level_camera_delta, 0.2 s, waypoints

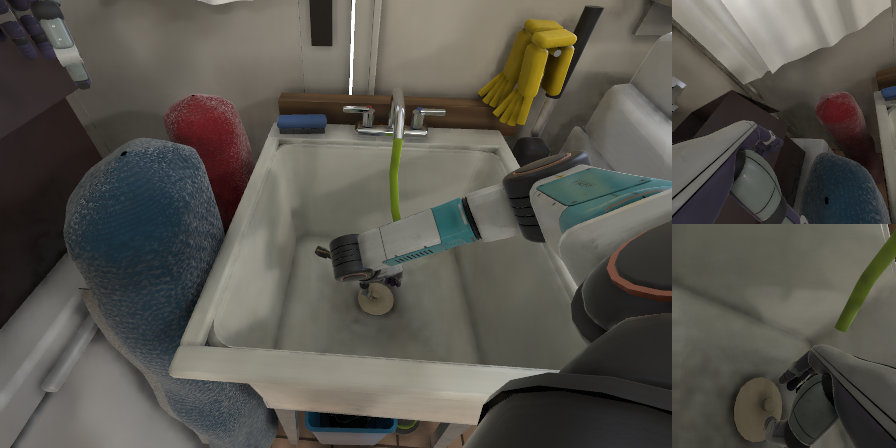R 97 651 437, 7 99 -8, 66 2 76, 45, tips 15 17 122, 21 77 124, 3 77 123, -12 77 119, -28 75 108. L -288 119 366, 0 100 0, 65 0 -76, 93, tips 15 10 122, 21 -103 119, 4 -105 123, -13 -106 119, -28 -102 98. Camera 716, 0 71 70, 100 0 0

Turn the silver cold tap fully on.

R501459496500502500508t500497500i500504499m501504500r500505500l501508498 L500500500
